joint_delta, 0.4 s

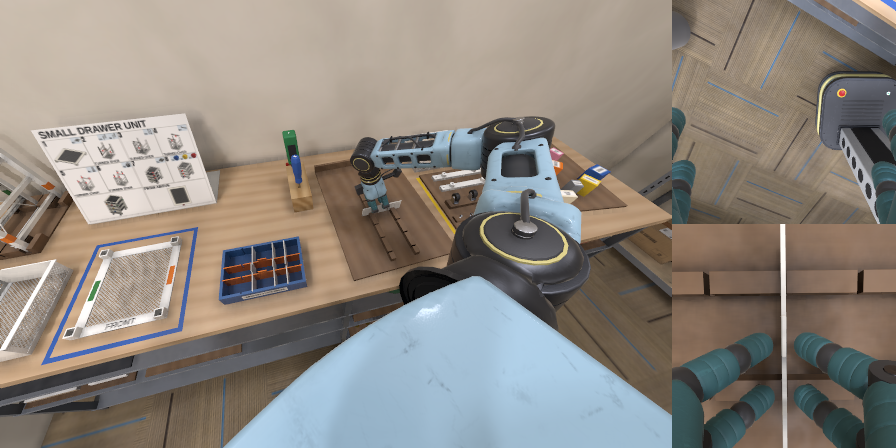R joints 76 78 -100 95 72 -79 -132, 398 -493 835, -13 -26 -96, -90 43 0, 12, tips 18 -14 131, 19 14 131, -19 14 131, -19 -14 131. L joints 3 104 18 105 -71 106 -70, 378 425 1142, 0 0 -100, 0 -100 0, 112, tips 19 66 131, 19 -66 131, -19 -66 131, -19 66 131. Torso joints 709. Base. Head -41 53. Camera 109 -50 1402, 45 -40 -80, -66 -75 0

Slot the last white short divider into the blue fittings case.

R499502501500502504498495t500505500i500496500m500496500r500504500 L499500500500500500500500 B500500500 E501500
